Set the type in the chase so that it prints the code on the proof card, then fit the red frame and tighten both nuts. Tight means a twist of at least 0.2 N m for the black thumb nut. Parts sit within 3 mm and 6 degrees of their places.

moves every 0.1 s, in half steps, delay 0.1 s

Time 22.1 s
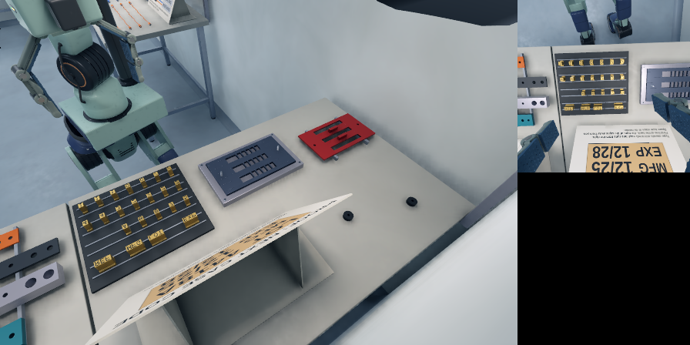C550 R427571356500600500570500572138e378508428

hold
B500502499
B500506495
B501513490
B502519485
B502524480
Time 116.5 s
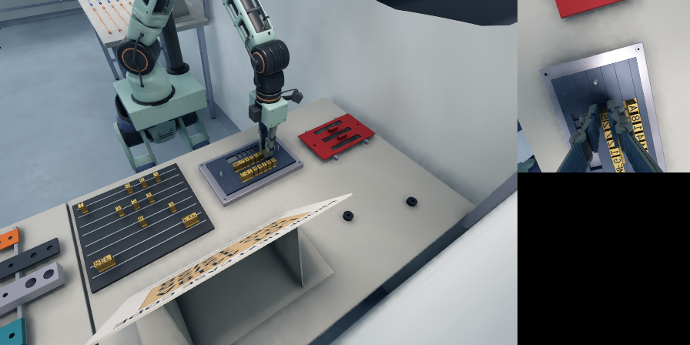C550 R505644397500600500554500416014e458524452

R500502500500500500514
R500502500
hold
hold
R500496500
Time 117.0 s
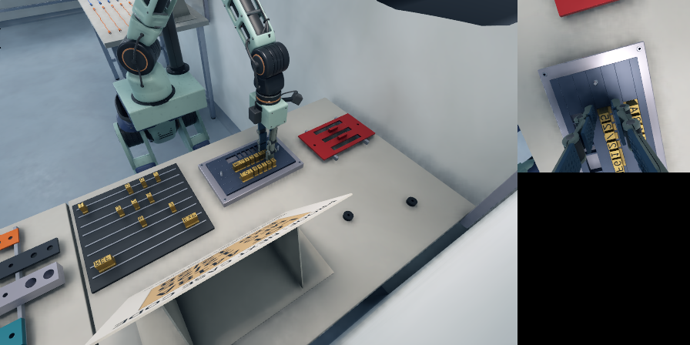C550 R505644397500600500554500416028e459524452

R498480500
R496464496
R485464481
R470476464e487492491
R450488443
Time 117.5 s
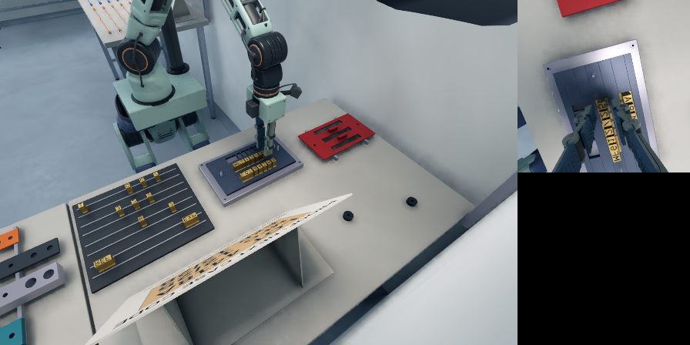C550 R503638394500600500554500416028e455522452

R437496428
R429500416
R427502414
R427502414
R427502414
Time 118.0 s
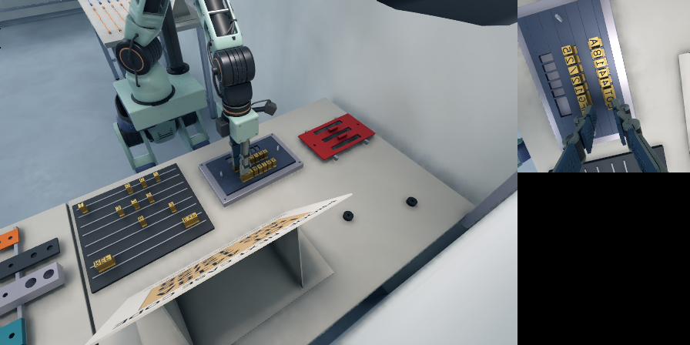C550 R487637376500600500554500416028e453521443

R427502414
R429502416
R431502420
R433502422e501520450
R442504431
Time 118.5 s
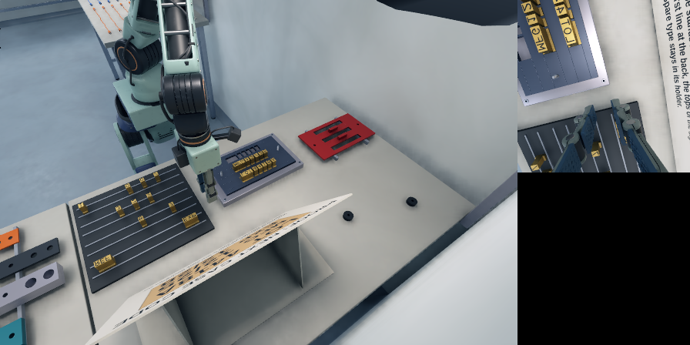C550 R465638351500600500554500416028e451525428

R452508443
R468514462
R479518477
R491512491
hold
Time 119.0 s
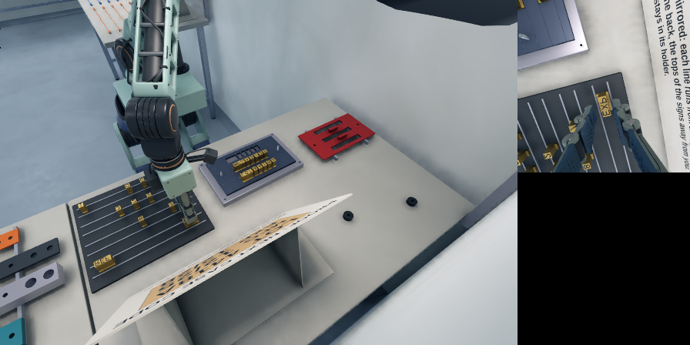C550 R455641340500600500554500416028e451530418

hold
R502510502
R504522502
R504526500
R502522500
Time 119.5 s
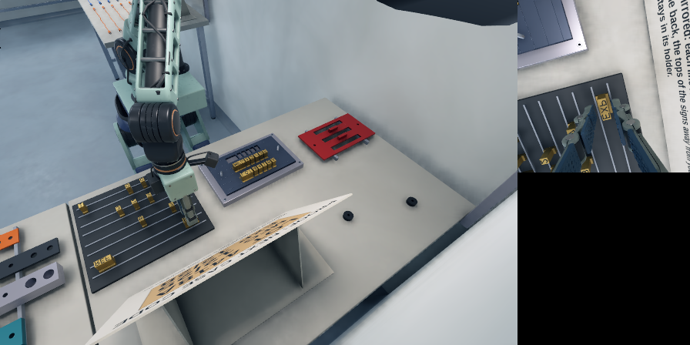C550 R456644340500600500554500416028e451531417

R500514500
R500508500
R500504500
hold
hold
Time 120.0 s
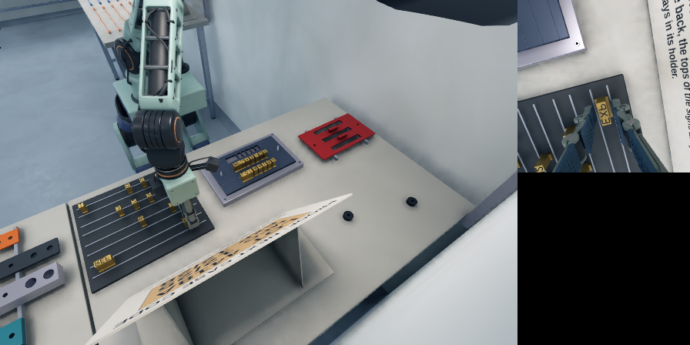C550 R456647340500600500554500416028e452532416

R500500500500500500484
hold
hold
hold
R500500500500500500496
hold
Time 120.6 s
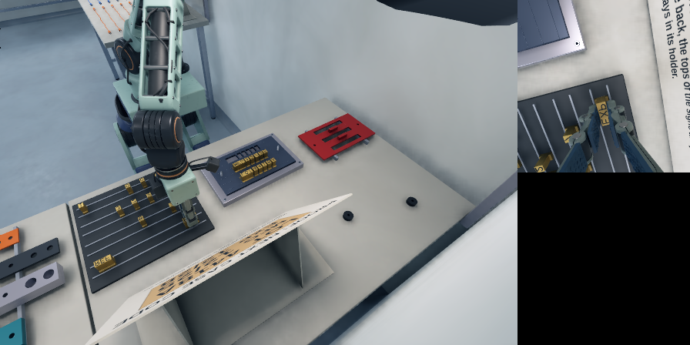C550 R456647340500600500554500416014e452532416

R500486500
R500462500
R502446506
R507446518
R516456537
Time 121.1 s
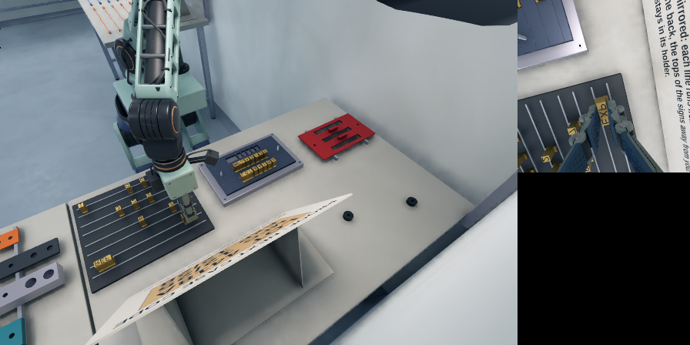C550 R456640341500600500554500416014e451529418

R526468563
R535482582
R540494594
R542498600
R542498600
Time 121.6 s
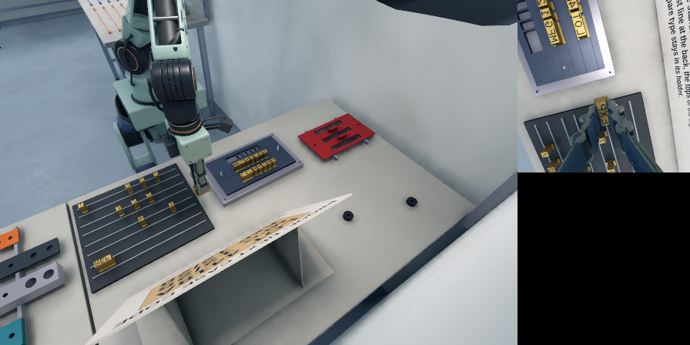C550 R464633358500600499554499416014e446520434

R542498598
R542500596
R538500588
R531502574
R523504555e491494523
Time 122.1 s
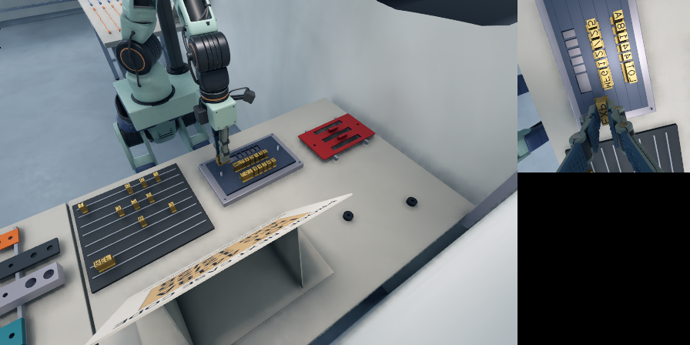C550 R474633382500600499554499416014e439514448

R516510537
R509510521
hold
hold
R500498500
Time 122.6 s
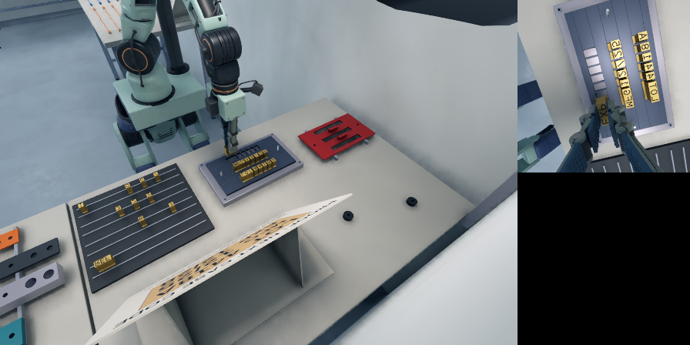C550 R479635393500600500554500416014e438513451

hold
R500504500
R500516500
R502524502
R502526502
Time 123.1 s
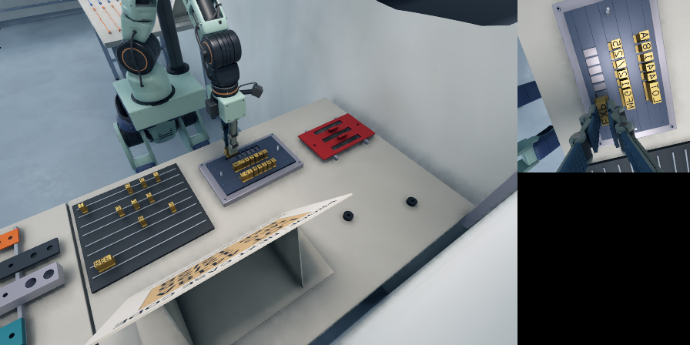C550 R479637393500600500554500416014e439514451

R500524502
R500520500
R498516500
R500512500
R500508500
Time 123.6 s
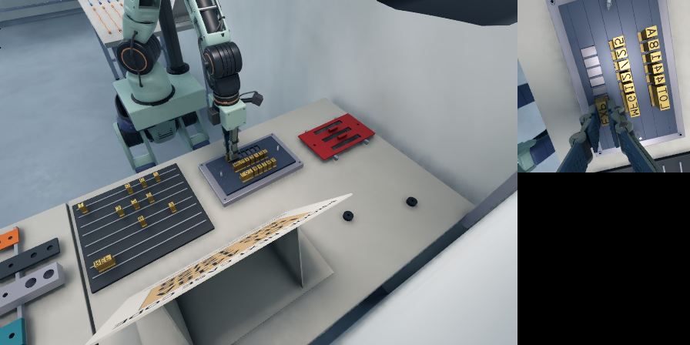C550 R479643394500600500554500416014e443516450

hold
R500502500500500500514
hold
hold
hold
